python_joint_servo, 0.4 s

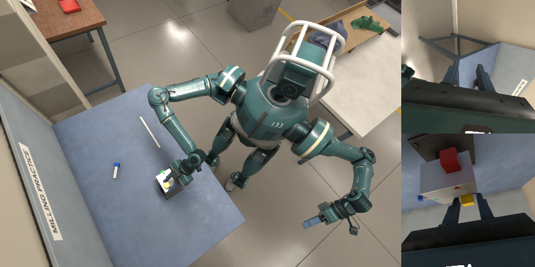R joints 91 37 -106 114 -140 84 -75, 528 -165 126, 66 -22 -72, 32 95 1, 36. L joints -57 49 74 137 -84 67 66, 310 396 208, 66 -31 -69, 57 -38 72, 38. Torso joints 457. Base. Camera 656 3 1092, -40 -20 -90, -60 79 9
right.servo_j([1.587, 0.644, -1.846, 1.990, -2.438, 1.465, -1.313])
right.gripper.move(0.036)
left.servo_j([-0.998, 0.851, 1.287, 2.386, -1.463, 1.171, 1.147])
left.gripper.move(0.038)
torso.move(0.457)
base.move(0.000, 0.000, 0.000)

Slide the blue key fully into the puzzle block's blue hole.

right.servo_j([1.602, 0.647, -1.838, 2.021, -2.423, 1.495, -1.307])
right.gripper.move(0.038)
